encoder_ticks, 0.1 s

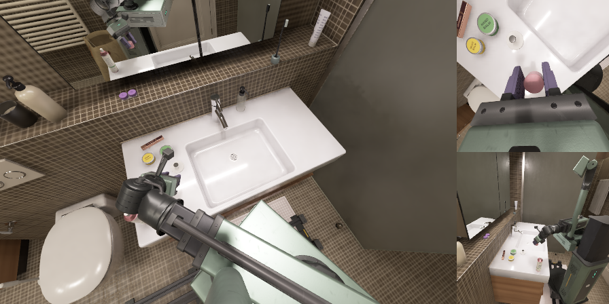R joints -106 21 33 -31 -83 -102, 5 483 957, 45 26 -85, 50 -87 0, 33. Torso joints 643. Base. Camera 2 214 1505, 34 32 -88, 69 -73 0
838,21,33,1697,1104,890,33,643,0,0,2048

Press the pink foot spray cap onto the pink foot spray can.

841,21,33,1708,1104,886,0,663,0,0,2048
